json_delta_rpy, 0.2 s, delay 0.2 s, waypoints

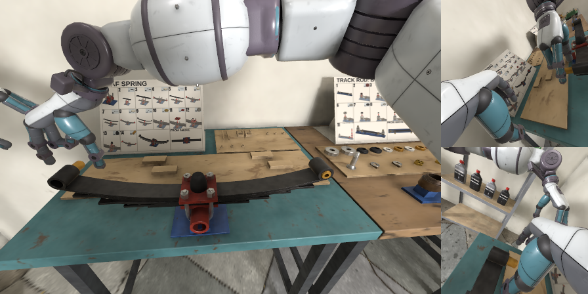R 614 310 162, -4 6 -100, 12 99 6, 65, tips 21 -1 153, 21 116 155, 9 54 93. L 711 493 185, 17 -20 -97, -63 73 -26, 57, tips 21 -19 153, 30 -97 155, 6 -96 155. Base. Head -4 31. Camera 271 -6 389, 85 -6 -52, -7 -100 0

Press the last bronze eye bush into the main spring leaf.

{"right": {"position": {"x": -4.9, "y": 0.1, "z": 9.6}, "rotation": {"roll": -1.2, "pitch": 0.1, "yaw": -16.8}, "thumb": {"thumb_x": -0.1, "thumb_y": 0.7, "thumb_z": 0.0}, "index": {"index_x": 0.1, "index_y": 0.3, "index_z": 0.0}, "middle": {"middle_x": 0.0, "middle_y": 0.0, "middle_z": -0.2}}, "left": {"position": {"x": 0.0, "y": 0.3, "z": -0.2}, "thumb": {"thumb_x": 0.0, "thumb_y": -0.3, "thumb_z": 0.0}, "index": {"index_x": 0.0, "index_y": -0.9, "index_z": -0.3}, "middle": {"middle_x": 0.0, "middle_y": 0.1, "middle_z": 0.0}}, "base": {"forward": -0.1, "left": -0.1, "turn_left": 0.0}}
